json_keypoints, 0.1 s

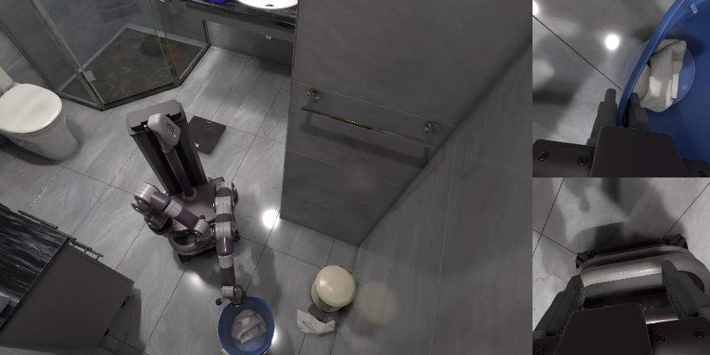R 286 14 387, 0 0 -100, 0 -100 0, 94. L 585 74 222, 11 17 -98, 97 -23 7, 15. Camera 878 92 1950, -46 19 -87, 39 92 0
{"right": {"points": [286.5, 14.4, 507.3, 286.3, 71.2, 387.3, 286.3, -42.8, 387.4]}, "left": {"points": [572.3, 54.0, 339.6, 602.4, 70.1, 223.2, 568.5, 78.1, 220.8]}}

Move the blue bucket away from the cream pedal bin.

{"right": {"points": [286.1, 14.6, 507.6, 286.2, 71.5, 387.6, 286.2, -42.5, 387.7]}, "left": {"points": [571.1, 54.2, 341.3, 600.5, 70.4, 225.2, 572.6, 77.0, 222.6]}}
